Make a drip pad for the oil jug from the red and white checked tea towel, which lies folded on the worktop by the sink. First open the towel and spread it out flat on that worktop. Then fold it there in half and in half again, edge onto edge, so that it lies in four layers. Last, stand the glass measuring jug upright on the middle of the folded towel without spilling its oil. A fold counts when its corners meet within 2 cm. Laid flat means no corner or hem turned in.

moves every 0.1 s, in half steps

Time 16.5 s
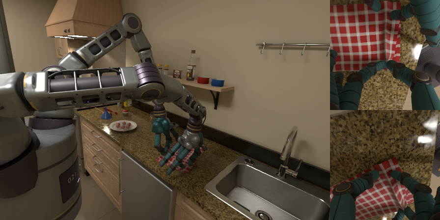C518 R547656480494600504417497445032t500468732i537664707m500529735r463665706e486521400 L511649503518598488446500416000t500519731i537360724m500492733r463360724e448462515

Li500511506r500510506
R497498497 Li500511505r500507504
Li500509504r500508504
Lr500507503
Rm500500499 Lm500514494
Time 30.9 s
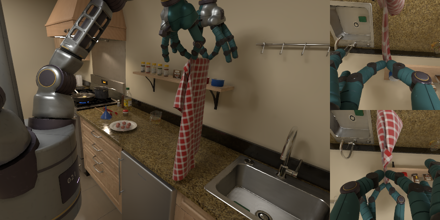C518 R531494458544577547425502567000t500484732i537625732m500512735r463624732e417425336 L559494490521596520426503567000t500518731i537375732m500492734r463376732e432435485

hold
hold
hold
hold
hold
hold
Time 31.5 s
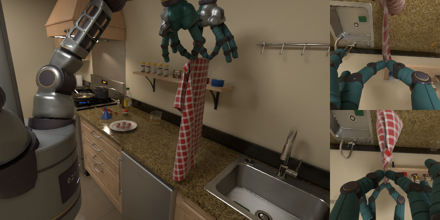C518 R531495458544577547425502567000t500484732i537625732m500512735r463624732e417425336 L559494490521596520426503567000t500518731i537375732m500492734r463376732e432435485

hold
hold
hold
hold
hold
hold
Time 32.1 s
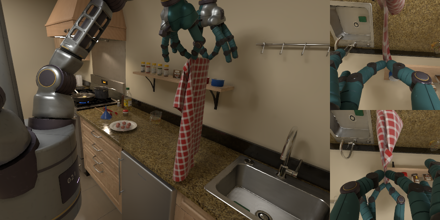C518 R531494458544577547425502567000t500484732i537625732m500512735r463624732e417425336 L559494490521596520426503567000t500518731i537375732m500492734r463376732e432435485

hold
hold
hold
hold
hold
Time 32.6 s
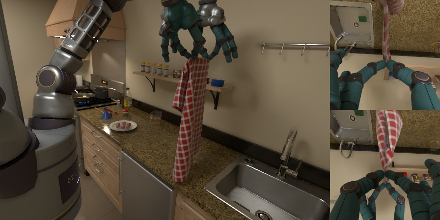C518 R531494458544577547425502567000t500484732i537625732m500512735r463624732e417425336 L559494490521596520426503567000t500518731i537375732m500492734r463376732e432435485

hold
hold
hold
hold
hold
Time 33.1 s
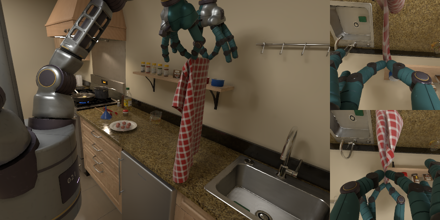C518 R531494458544577547425502567000t500484732i537625732m500512735r463624732e417425336 L559494490521596520426503567000t500518731i537375732m500492734r463376732e432435485

hold
hold
hold
hold
hold
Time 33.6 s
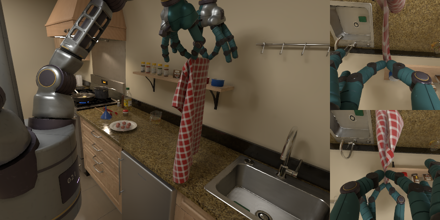C518 R531495458544577547425502567000t500484732i537625732m500512735r463624732e417425336 L559494490521596520426503567000t500518731i537375732m500492734r463376732e432435485

hold
hold
hold
hold
hold
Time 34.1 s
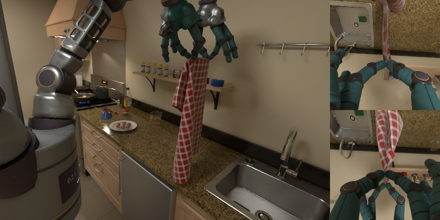C518 R531494458544577547425502567000t500484732i537625732m500512735r463624732e417425336 L559494490521596520426503567000t500518731i537375732m500492734r463376732e432435485

hold
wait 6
R481528513501504502500 L486530507501502502500
R464560530500506504500 L472562521500504504500
R446570550496506506500 L454572543498504505500
R439552561493504505500 L443552555496504506500
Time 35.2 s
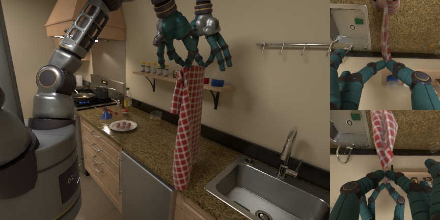C518 R525505465543579544428501569000t500484732i537625732m500512735r463624732e417425339 L554505495519596519427500569000t500518731i537375732m500492734r463376732e427434488

R430540564494504507500 L435538560494504507500
R430538564495504508500 L434538558494504507500
R435542560495502508500 L438544557494502507500
R440550556497500510500 L441548554496500506500
R445558552499500509500 L447556554496500506500
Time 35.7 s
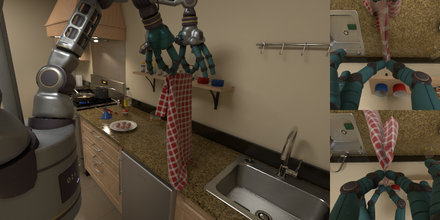C518 R509518481539583540430499571000t500484732i537625732m500512735r463624732e420425351 L539518511515598515429501571000t500518731i537375732m500492734r463376732e415430496

R448564551502498510500 L448562551496500506500
R450566550502498510500 L448566551496500506500
R450566550502498510500 L449564553498500505500
R448566551503498509500 L449564553498500505500
R448566551503498509500 L448564551495500504500
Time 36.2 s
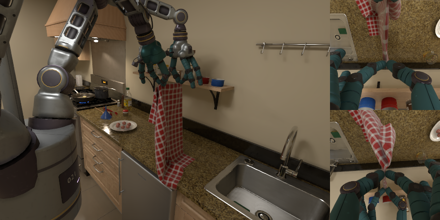C518 R497535495532586540430492571000t500484732i537625732m500512735r463624732e425427362 L527535524511599511429500571000t500518731i537375732m500492734r463376732e408430500

R451566548503498509500 L448566549495498504500
R451566548502498510500 L448566551497498503500
R451566548502498510500 L451566552498500505500
R450568548503498509500 L450564550497500503500
R450566550503498509500 L450566550497500503500
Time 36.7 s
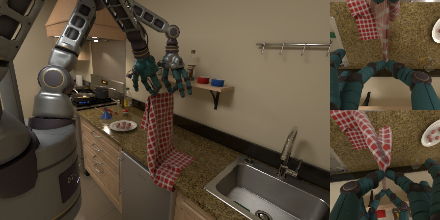C518 R486553508524588541431486571000t500484732i537625732m500512735r463624732e431431374 L515553538508599507429500571000t500518731i537375732m500492734r463376732e406431504

R450566548503498509500 L448566551497500503500
R450564550503498509500 L448564551498500505500
R451568548503498509500 L448564551497498503500
R452568550503498509500 L450566550497498503500
R453568547502498510500 L450566550497500503500
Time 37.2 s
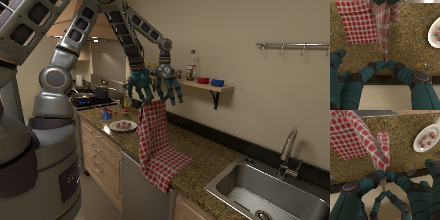C518 R474571522516589543431479570000t500484732i537625732m500512735r463624732e436438389 L503571551504600504429500570000t500518731i537375732m500492734r463376732e406433508

R455568546504498511500 L450564548498500505500
R459572545504498511500 L451562548499500503500
R463578539506498511500 L453560545499500503500
R466582536508498510500 L454558543499500503500
R470584534509498512500 L456554542
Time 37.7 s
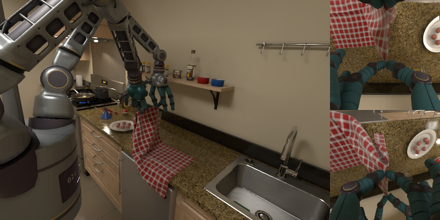C518 R464592533507589545433471568000t500484732i537625732m500512735r463624732e442448403 L491588563501600501429500571000t500518731i537375732m500492734r463376732e410438515

R473582536509496512500 L455554540499500503500
R473582536509496512500 L455556540
R473584536509498512500 L456556542
R472586534507498512500 L456556542500500500500
R473582536509498512500 L453554541499498503500
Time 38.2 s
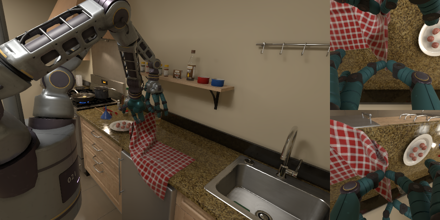C518 R457614543497587548435461565000t500484732i537625732m500512735r463624732e452465414 L481603574499600499429500571000t500518731i537375732m500492734r463376732e412444521

R472580534509498512500 L455554540499498503500
R475574531508498510500 L460550536
R477564525507498508500 L464540530500500500500
R483548519507500506500 L470530524500500500500
R491526510 L481514511
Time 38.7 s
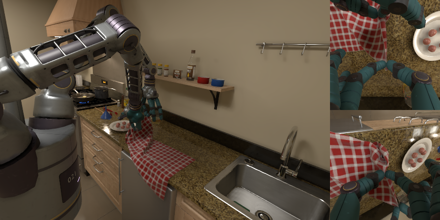C518 R452631551490585552438454563000t500484732i537625732m500512735r463624732e460482422 L472615583498600497429501570000t500518731i537375732m500492734r463376732e414450529

hold
L499494498503500501500
hold
hold
L497496499
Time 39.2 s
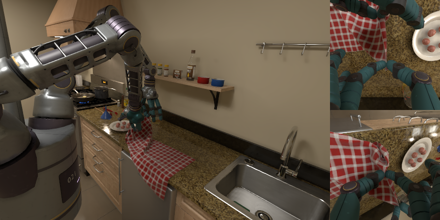C518 R452631551490584553438453563000t500484732i537625732m500512735r463624732e460483422 L472615583497600498429500570000t500518731i537375732m500492734r463376732e415451529

R497496499
hold
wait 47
Rt500511496
Rt500507497i500510495m500487494r500510495
Rt500499499i500526485m500498497r500522488
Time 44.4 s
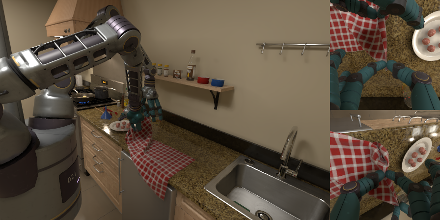C518 R452631551490584553438453563000t500485732i537626731m500512735r463626731e460483422 L472615583497600498429500570000t500518731i537375732m500492734r463376732e415451529

Rt500494500i500529482m500506499r500535478
Rt500493500i500527482m500507499r500526483
Rt500494501i500518487r500519486
Rt500497501
Rm500501500
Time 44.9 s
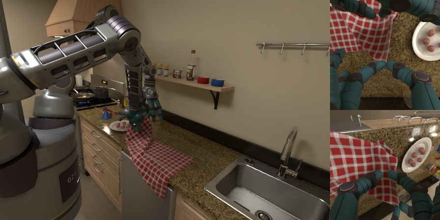C518 R452631551490584553438453563013t500478732i537664707m500519734r463663707e460483422 L472615583497600498429500570000t500518731i537375732m500492734r463376732e415451529

Rr500501499
Rt500501500i500501499
hold
hold
Ri500502498
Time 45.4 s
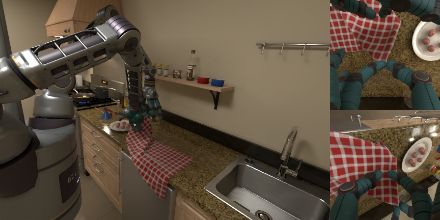C518 R452631551490584553438453563012t500478732i537662708m500519734r463664707e460483422 L472615583497600498429500570000t500518731i537375732m500492734r463376732e415451529

R499490492t500496500m500503500
R507468466493498498500t500491500m500509500
R519448436487496494500t500489500i500503497m500510501
R536442419485496493500t500492500
R547458414482496492500m500504500
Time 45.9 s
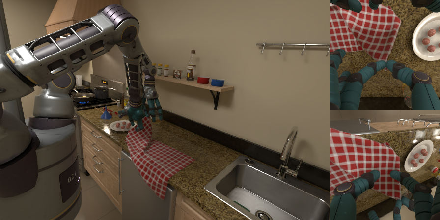C518 R456624541492588548435459564031t500469732i537662709m500528735r463664707e459474415 L472615583497600498429500570000t500518731i537375732m500492734r463376732e415451529

R565482423480498492500
R578500433482498492500
R586514439482498492500
R589516440484500491500i500504496e514514493
R587516440484500491500e512514498
